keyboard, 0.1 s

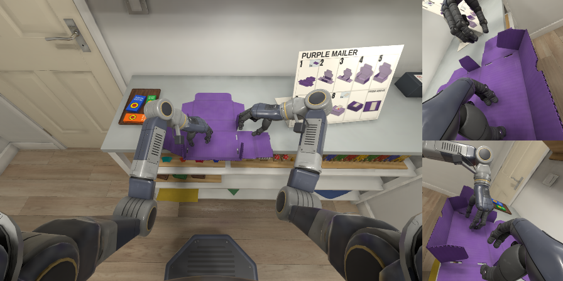R 139 522 413, -36 93 -2, -86 -32 40, 39, tips 15 20 124, 24 74 125, 6 74 125, -10 41 66, -21 39 60. L -47 595 409, 0 100 0, -92 0 -38, 46, tips 15 -17 126, 24 -76 127, 6 -79 127, -10 -41 63, -21 -39 57. Base. Head 0 55. Camera 1415, 0 82 57, 100 0 0

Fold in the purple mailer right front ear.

R> d1 r5 w11 q3 l3 x3 thumb 0 -2 0 index 0 2 0 middle 0 2 0 L> d4 r1 s1 e2 z50 index -2 -2 -1 middle 0 -7 -1 ring 0 1 1 little 0 0 1
